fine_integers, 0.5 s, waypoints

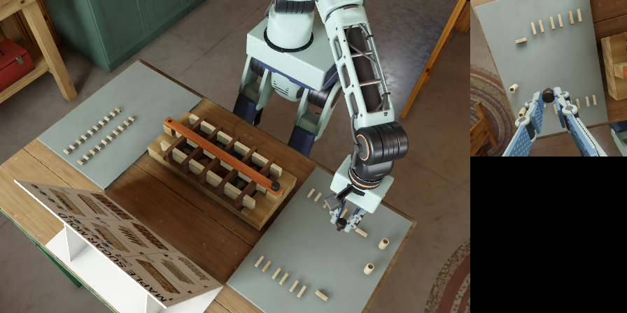R 457 428 157, 1 1 -100, 1 -100 0, 21. Base. Camera 935 483 999, -46 -34 -82, -61 79 1
45676,42755,15664,-31365,-163,-143,2062,0,0,0

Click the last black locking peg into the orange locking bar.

45224,22792,17368,-31434,-24,-8,1282,3,-1,1
